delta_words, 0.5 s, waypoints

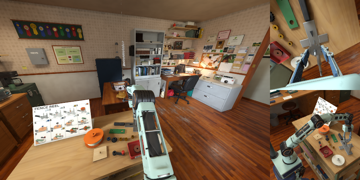R 6 558 698, 17 98 0, 1 0 100, 51. Camera 682, 0 39 92, 100 0 0

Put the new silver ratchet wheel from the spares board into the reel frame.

R down 40 tipaway 0 close 10
